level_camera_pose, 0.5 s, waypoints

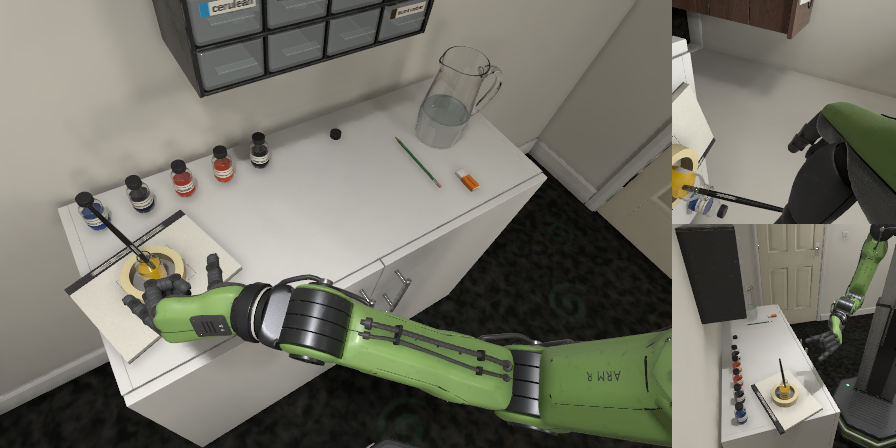R -159 512 231, -52 40 75, -82 0 -57, 68, tips 15 -10 124, 15 103 124, 6 43 74, -10 40 66. Camera 708, 9 83 55, 99 -11 0
R460628308448540575418500443068t500500500i500500500m500500500r500500500

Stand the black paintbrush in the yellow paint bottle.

done
